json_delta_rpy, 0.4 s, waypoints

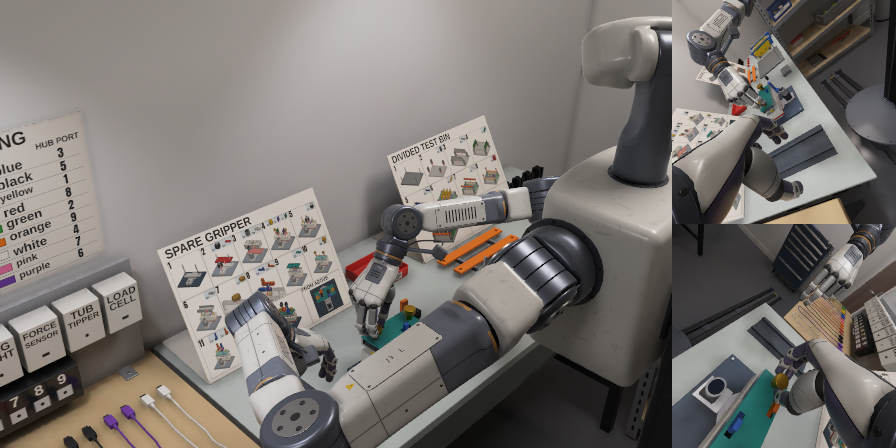R 480 56 130, 0 -1 -100, -16 99 -1, 18, tips 13 31 124, 25 64 125, 6 64 124, -10 42 56, -22 41 51. L 415 297 168, 0 0 -100, -9 100 0, 67, tips 15 -6 124, 24 -88 126, 7 -88 126, -10 -40 66, -22 -39 59. Base. Camera -325 947 1059, 63 -60 -50, -69 -72 0

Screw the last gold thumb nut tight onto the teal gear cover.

{"right": {"position": {"x": -1.5, "y": 0.6, "z": -0.9}, "rotation": {"roll": 0.3, "pitch": -0.2, "yaw": -46.9}, "grip": 0.03, "thumb": {"thumb_x": 3.4, "thumb_y": 16.8, "thumb_z": -5.7}, "index": {"index_x": -1.8, "index_y": -8.6, "index_z": -2.6}, "middle": {"middle_x": 0.6, "middle_y": -8.3, "middle_z": -3.5}, "ring": {"ring_x": 0.2, "ring_y": -0.1, "ring_z": 0.1}, "little": {"little_x": 0.8, "little_y": -0.8, "little_z": 0.4}}, "left": {"position": {"x": 0.3, "y": -0.3, "z": 0.0}, "rotation": {"roll": 0.1, "pitch": 0.0, "yaw": 0.0}, "thumb": {"thumb_x": 0.0, "thumb_y": -0.1, "thumb_z": 0.0}, "index": {"index_x": 0.0, "index_y": -0.4, "index_z": 0.0}, "middle": {"middle_x": 0.0, "middle_y": -0.5, "middle_z": 0.0}, "ring": {"ring_x": 0.0, "ring_y": 0.0, "ring_z": 0.1}, "little": {"little_x": 0.2, "little_y": 0.0, "little_z": 0.1}}}
